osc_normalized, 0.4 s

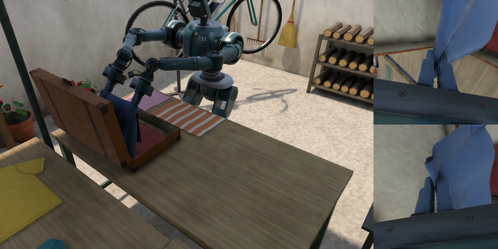R 734 -67 306, 68 -1 -73, -73 1 -68, 6. L 735 129 303, 67 -1 -74, -74 2 -67, 7. Base. Camera 1494 1093 1013, -63 -54 -56, -64 77 -2

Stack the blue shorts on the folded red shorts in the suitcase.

[-0.008, 0.000, -0.162, 0.001, 0.055, -0.010, 0.93, -0.004, -0.004, -0.161, -0.004, 0.058, 0.009, 0.89, 0.000, 0.000, 0.000]
